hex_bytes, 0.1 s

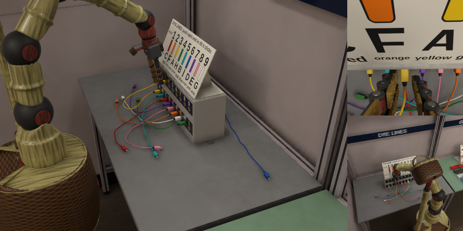R -84 723 1490, 16 98 7, 39 0 -92, 24. Base. Camera 1737, -1 52 85, 100 3 0

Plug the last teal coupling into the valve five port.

7D47F27A6800800800D1C800800800
